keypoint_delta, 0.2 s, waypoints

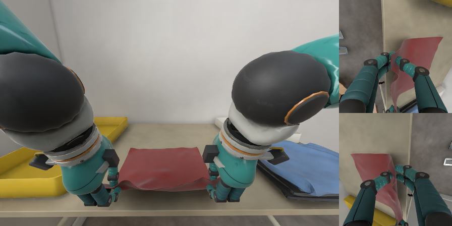R 103 220 225, -1 90 43, 1 43 -90, 0, tips 0 -9 147, 12 7 147, -12 8 148. L -127 223 217, 0 90 43, 0 -43 90, 0, tips 0 7 147, 12 -5 148, -12 -6 148. Base. Head 0 14. Camera 286, 0 25 97, 100 0 0

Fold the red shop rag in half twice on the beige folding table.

R499487513502506489502507480t500515493i500489495m500488494 L500488513500508485500505484t500486493i500512494m500513494 B500500500
